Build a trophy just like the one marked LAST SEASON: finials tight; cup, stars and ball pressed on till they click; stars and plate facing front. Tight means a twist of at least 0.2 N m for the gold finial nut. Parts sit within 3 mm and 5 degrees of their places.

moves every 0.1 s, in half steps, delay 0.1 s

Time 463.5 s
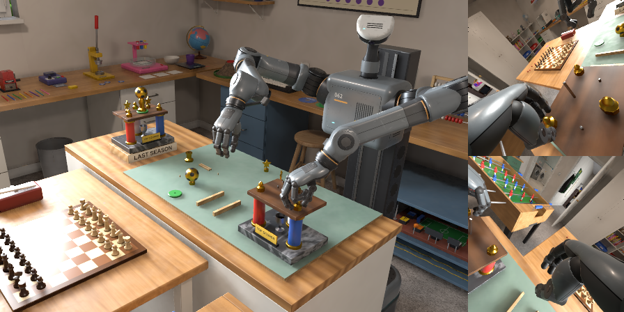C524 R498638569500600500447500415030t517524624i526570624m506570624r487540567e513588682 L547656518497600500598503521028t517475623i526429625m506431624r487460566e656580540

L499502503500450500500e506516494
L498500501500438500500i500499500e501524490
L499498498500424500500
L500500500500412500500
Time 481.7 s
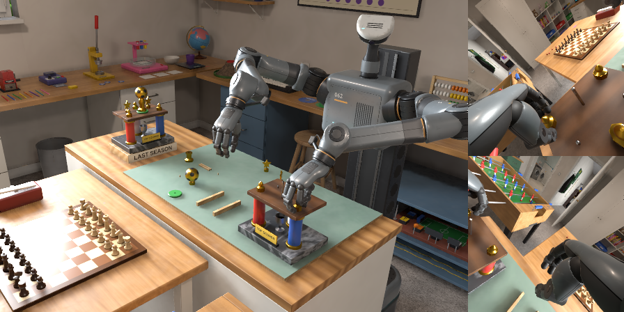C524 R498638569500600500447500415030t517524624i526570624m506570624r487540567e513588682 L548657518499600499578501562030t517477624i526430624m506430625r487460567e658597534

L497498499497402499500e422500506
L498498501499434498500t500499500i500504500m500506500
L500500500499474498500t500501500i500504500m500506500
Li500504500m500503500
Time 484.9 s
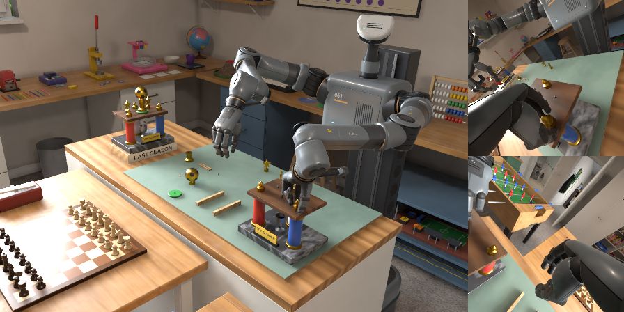C524 R498638569500600500447500415030t517524624i526570624m506570624r487540567e513588682 L547657519499600503521503402031t518477623i526430624m506430625r487460564e620609543

Li500501500
hold
hold
L500500500500460500500e559490470
L500500500500420500500
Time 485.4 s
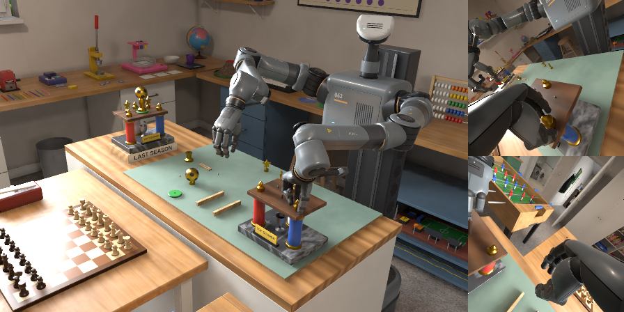C524 R498638569500600500447500415030t517524624i526570624m506570624r487540567e513589682 L547657519499600503525503403031t517477623i526430624m506429625r487460566e625608540

L506500498500404500500
L504496499501400502500
L501498502502400503500e609468487
L499500503501404502500
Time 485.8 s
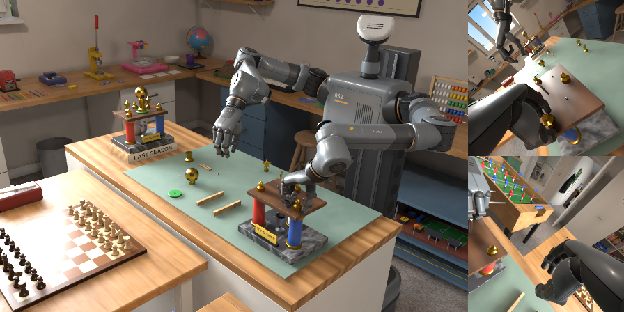C524 R498637568500600500447500415030t517524624i526570624m506570624r487540567e513589682 L547657518499600501577502436031t517477623i526430624m506429625r487460566e645606534

L499498503501412502500
L499498503499418503500
L501498502499422503500
L499500503499422503500
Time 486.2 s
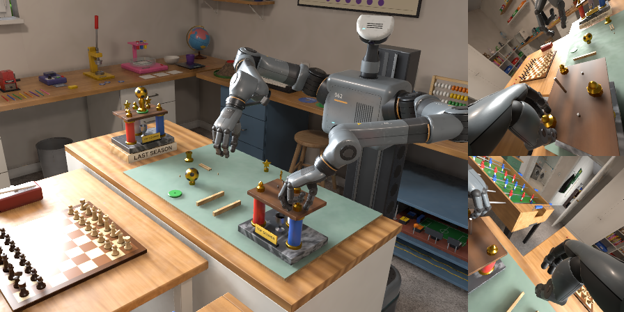C524 R498638569500600500447500415030t517524624i526570624m506570624r487540567e513588682 L547657518499600500600501507031t517477623i526430624m506429625r487460566e660597534

L497500502499422503500e501516497
L498500501498418501500
L500500500500408500500
L498498501498400501500t500497500i500503500m500504500
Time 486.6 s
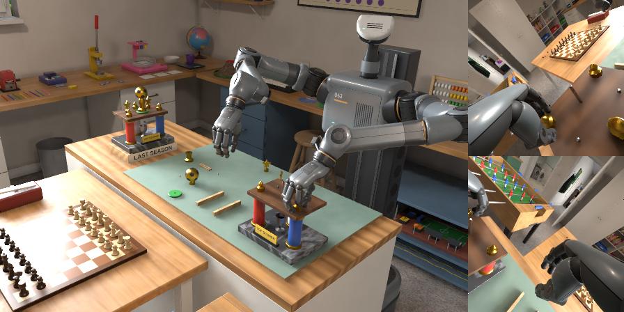C524 R498638569500600500447500415030t517524624i526570624m506570624r487540567e513588682 L547657518499600499583501556031t517477623i526430624m506429625r487460566e659599534

L498498501498396501500t500495500i500504500m500505500
L497498499497408499500i500504500m500505500
L498498501499448498500t500499500i500504500m500506500
Lt500501500i500504500m500505500
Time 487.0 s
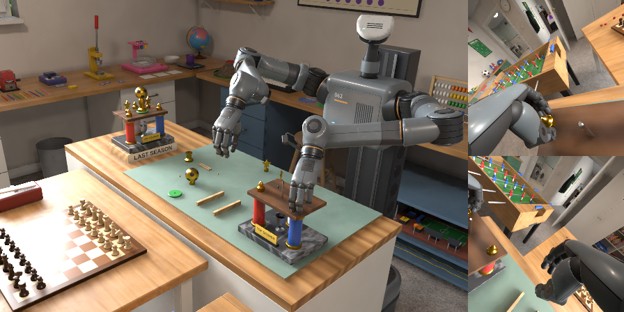C524 R498638569500600500447500415030t517524624i526570624m506570624r487540567e513588682 L547657519499600498519502598023t516474624i525434625m506435625r487460566e643602535

L502500499i500505500m500503500
L502500499499512498500i500505500m500500499e507490500
L500500500499552498500t501494499i500501499m500503498
L501500502500588500500t501486497i500504498m500506497r500500498
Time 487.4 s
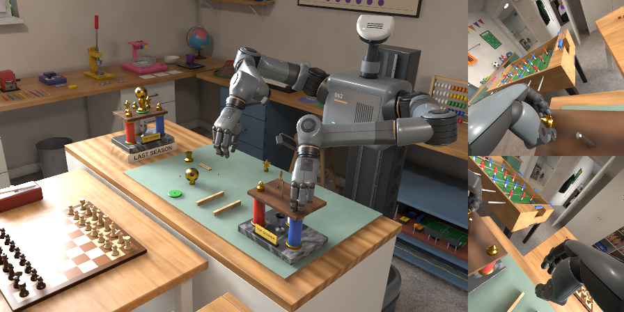C524 R498638569500600500447500415030t517524624i526570624m506570624r487540567e513588682 L547657518500600498520502598022t516476624i525438625m506437625r487460566e643601535

L503500501501602502500t502480495i500507497m500509497r500500497
L503498498501602502500t501482495m500509497r500500497e563490501
L502498499500594500500i499508498m500509497r500500497
L501498497498586501500r500500497
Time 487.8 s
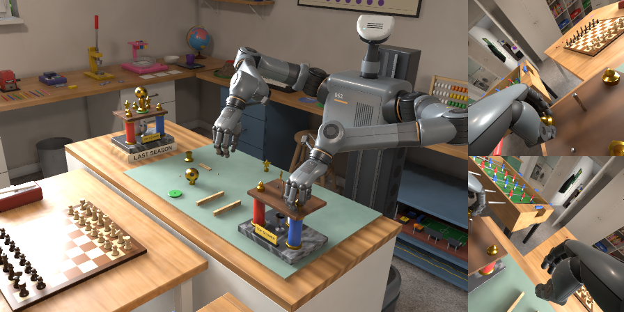C524 R498638569500600500447500415030t517524624i526570624m506570624r487540567e513588682 L547657519499600499579502561018t518472623i525438624m506438624r487460564e658600534

L502498496501582502500t499483495r500500497
L501500494501578502500r500500497
L499500496500578500500
L499498496500582500500r500499498
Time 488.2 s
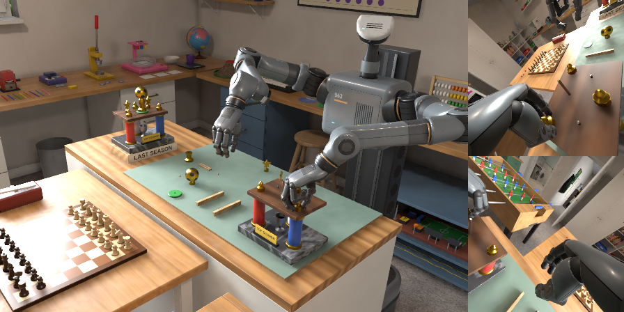C524 R498637569500600500447500415030t517524624i526570624m506570624r487540567e513588682 L547657519498600500600502495017t518472623i525438625m506439624r487460559e658601534

L499500496501588502500
L499500496501596502500
L497498495500600500500t498483495r500499499
L497500495500600500500
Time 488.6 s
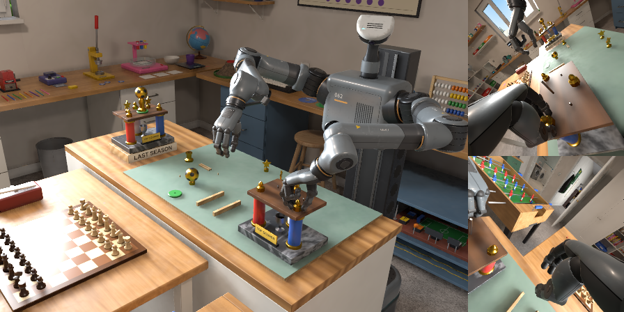C524 R498637569500600500447500415030t517524624i526570624m506570624r487540567e513588682 L548657519498600502574503433017t518472623i525438625m506439625r487459558e641609535

L497500495500596500500
L498500497499574498500t499491498i500505498m500505498
L497500499499538498500t499500500i500501500m500501500
Lt500502500i500499500m500500499
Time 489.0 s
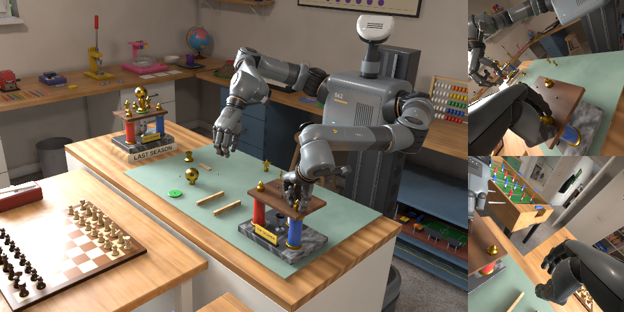C524 R498637569500600500447500415030t517524624i526570624m506570624r487540567e513588682 L548657519499600503525503403018t518471623i525437625m506438625r487458557e623610541

Lm500499500
Lt500502500i500499500m500498500
Lt500503500i500498500m500498500
Lt499505500i501494500m500493500r500501503
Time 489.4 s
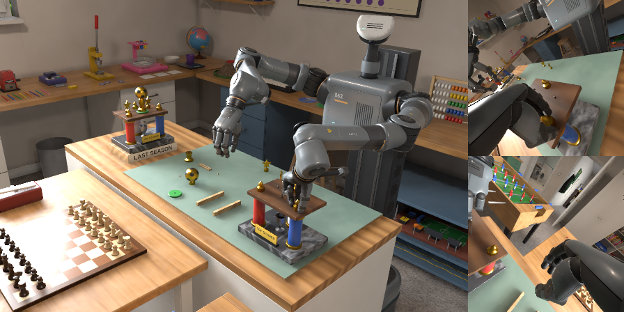C524 R498638569500600500447500415030t517524624i526570624m506570624r487540567e513589682 L547657519499600503520503402023t518474623i525435625m506436625r487458557e620610543

Lt499503500i501494499m500494500r500501505
Lt499500500i500497500m500496500r500502506
L500498500r500501506
Li500501500
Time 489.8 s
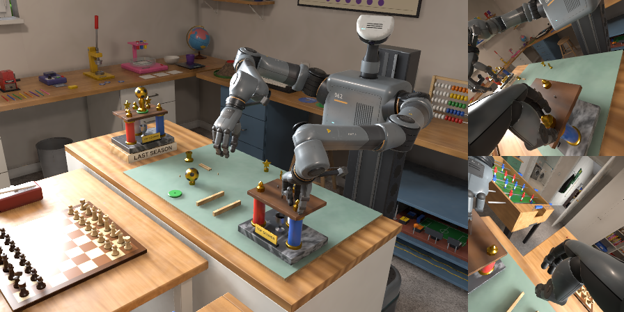C524 R498638569500600500447500415030t517524624i526570624m506570624r487540567e513589682 L547657519499600503520503402032t518478623i526429625m506430625r487460562e620610543

hold
hold
L500500500500460500500r500500501e559488470
L500500500500422500500
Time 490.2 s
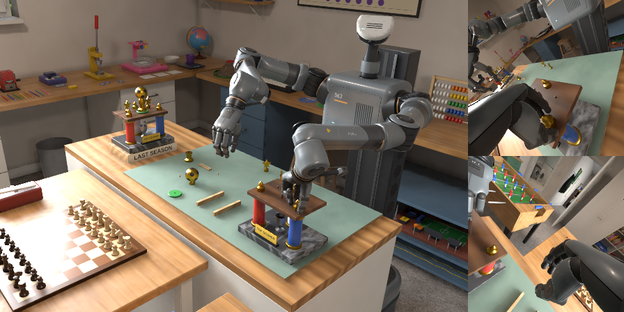C524 R498638569500600500447500415030t517524624i526570624m506570624r487540567e513589682 L547657519499600503520503402030t517477624i526430625m506430625r487460566e620609543

L507500500503406501500
L504498499501400502500
L501500502501402502500e609468487
L499500503501408502500
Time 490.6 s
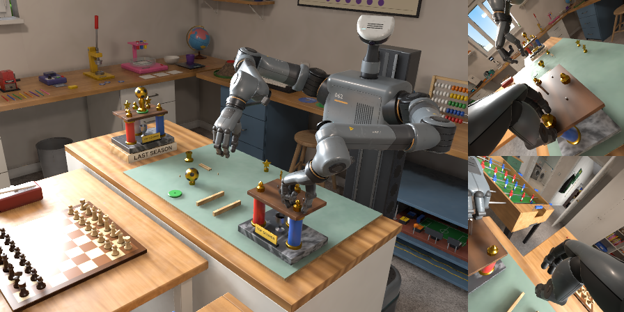C524 R498638568500600500447500415030t517524624i526570624m506570624r487540567e513589682 L547657518499600501577501436030t517476623i526430625m506430625r487460567e645607534

L499498503499414503500
L501500502499420503500
L501500502499424503500
L499500503499424503500
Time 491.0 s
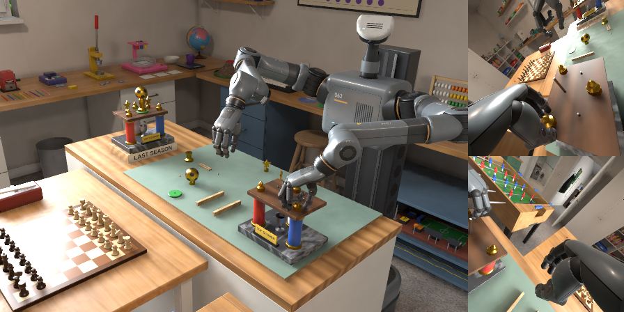C524 R498638569500600500447500415030t517524624i526570624m506570624r487540567e513588682 L547657518499600500600501503030t517476623i526430625m506430625r487460567e660598534

L498500504501424502500e508518497
L499498503501420502500
L500500500498410501500
L497500499498402501500t499496500i500504500m500504500
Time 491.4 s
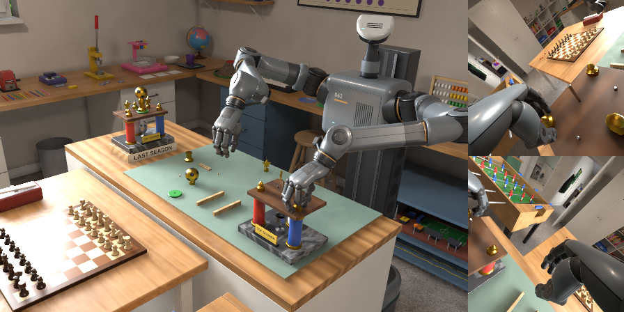C524 R498638569500600500447500415030t517524624i526570624m506570624r487540567e513588682 L547657518499600500585501553030t517476623i526430625m506430625r487460567e660600534

L498500501498398501500i500505500m500505500e425508502
L498498501499410498500t500496500i500505500m500506500
L498498501499450498500t500501500i500505500m500506500
Li500505500m500506500
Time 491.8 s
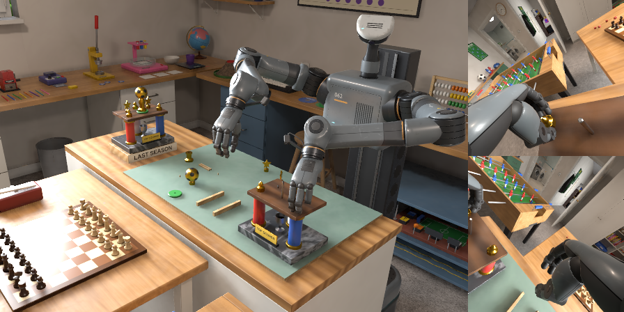C524 R498638569500600500447500415030t517524624i526570624m506570624r487540567e513588682 L547657518499600499529502596023t516474624i525435625m506435625r487460567e646602534

L502502499499498498500i500505500m500500499
L503502501499512498500t501498500i500501500m500502499
L501502502500552500500t501490498i500503499m500504498r500500499
L501500502500586500500t501484497i500506498m500508498r500500497e572488496
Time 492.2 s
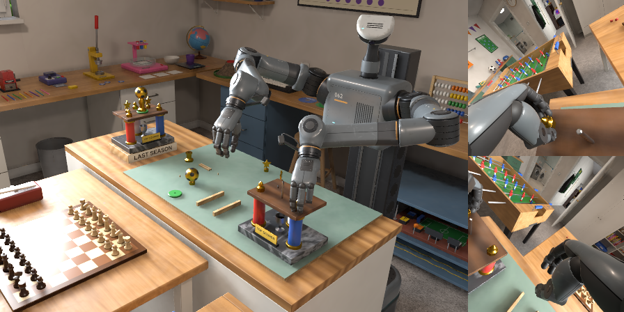C524 R498638569500600500447500415030t517524624i526570624m506570624r487540567e513588682 L547657518500600498526502597022t517476624i525438625m506437624r487460567e645602534

L503498501500600500500t501481495i499509497m500509497
L502500499500600500500r500500497
L502500499500592500500m500510496r500500497
L501498497501584502500m500509496r500500497
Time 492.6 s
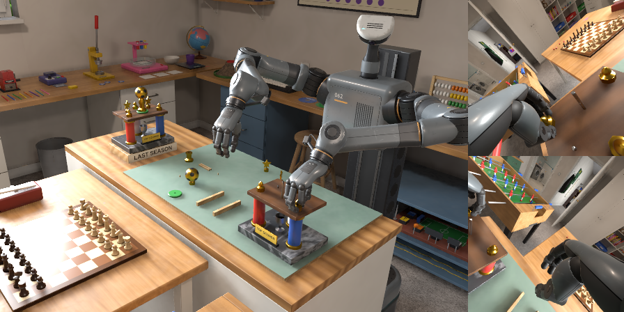C524 R498638569500600500447500415030t517524624i526570624m506570624r487540567e513588682 L547657519499600499582502557018t517473624i525438625m506439625r487460564e659601534

L502498496501580502500r500500497
L502498496500580500500
L499498496500580500500t500483495r500499497
L499498496501586502500e451542494
